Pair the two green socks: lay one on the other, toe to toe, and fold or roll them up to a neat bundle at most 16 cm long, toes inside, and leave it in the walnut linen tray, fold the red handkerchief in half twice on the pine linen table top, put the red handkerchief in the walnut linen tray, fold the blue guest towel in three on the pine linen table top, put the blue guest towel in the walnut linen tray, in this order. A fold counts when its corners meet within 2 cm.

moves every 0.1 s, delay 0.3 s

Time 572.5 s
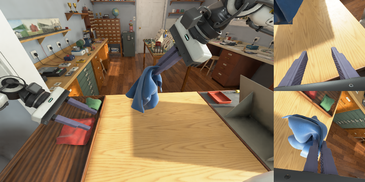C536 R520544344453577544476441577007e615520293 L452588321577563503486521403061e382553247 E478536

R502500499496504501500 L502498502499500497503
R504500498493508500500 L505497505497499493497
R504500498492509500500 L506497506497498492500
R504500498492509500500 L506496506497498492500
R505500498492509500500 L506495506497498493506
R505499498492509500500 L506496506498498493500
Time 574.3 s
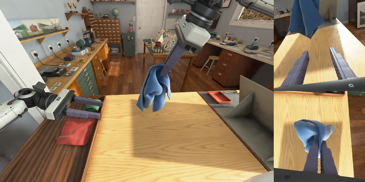C536 R527544339471592524519481596007e608512296 L459582330596528504502509400054e390564253 E478536

R502500498495506500500 L503497504499499496500
hold
L500500500
L500500500500500500500
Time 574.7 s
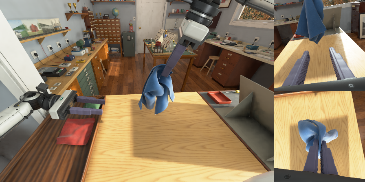C536 R528544337473595517530492595007e606511297 L461580333598518506505505400051e393567254 E478536

hold
hold
hold
hold
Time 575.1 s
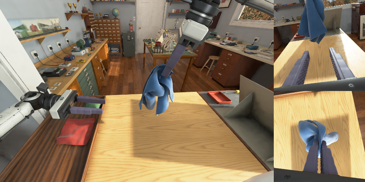C536 R528544337473595517531492595007e606511297 L461580333598518506505504400051e393567254 E478536

hold
hold
hold
hold
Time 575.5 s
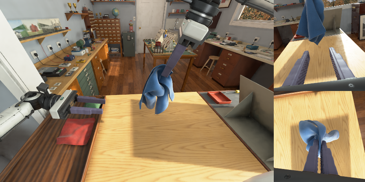C536 R528544337473595517531492595007e606511297 L461580333598518506505504400051e393567255 E478536

hold
hold
hold
hold
